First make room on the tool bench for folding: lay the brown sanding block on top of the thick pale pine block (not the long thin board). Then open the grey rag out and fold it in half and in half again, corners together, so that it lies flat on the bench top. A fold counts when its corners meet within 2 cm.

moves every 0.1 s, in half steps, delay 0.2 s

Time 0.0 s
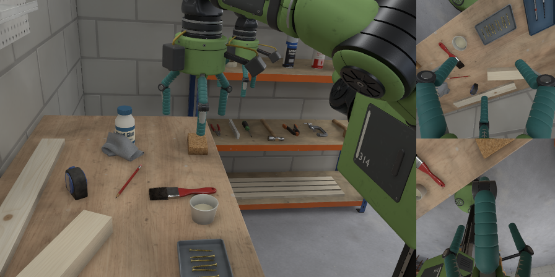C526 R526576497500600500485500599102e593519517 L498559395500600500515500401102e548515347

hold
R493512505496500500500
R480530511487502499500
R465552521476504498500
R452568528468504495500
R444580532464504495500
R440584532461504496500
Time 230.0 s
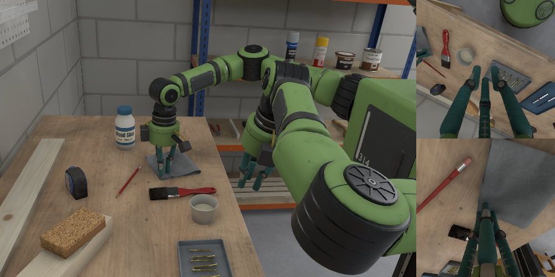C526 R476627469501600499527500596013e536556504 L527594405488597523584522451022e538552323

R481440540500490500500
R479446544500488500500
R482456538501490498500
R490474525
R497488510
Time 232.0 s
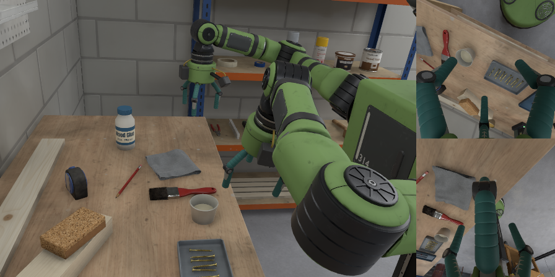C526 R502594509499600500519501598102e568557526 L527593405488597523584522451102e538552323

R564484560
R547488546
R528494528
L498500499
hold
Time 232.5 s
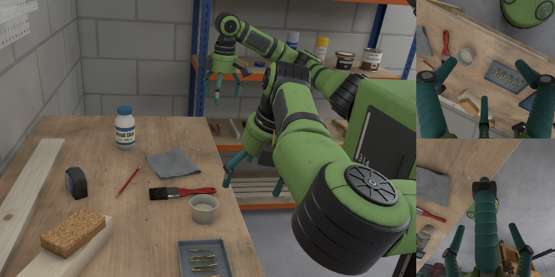C526 R516591522499600500519501598102e580563529 L527593405488597523584522451102e538552323

hold
hold
hold
hold
hold
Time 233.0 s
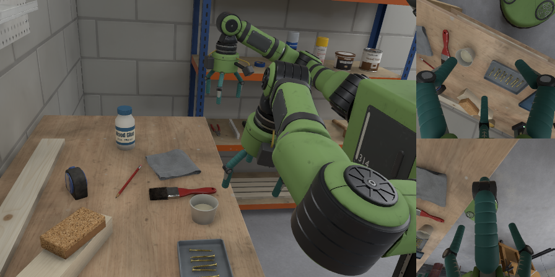C526 R516591522500600500519500598102e580563529 L527593404488597523584522451102e538552323

hold
hold
hold
hold
hold
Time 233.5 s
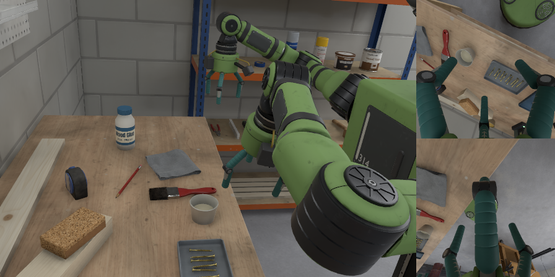C526 R516591522500600500519500598102e580563529 L527593404488597523584522451102e538552323

done
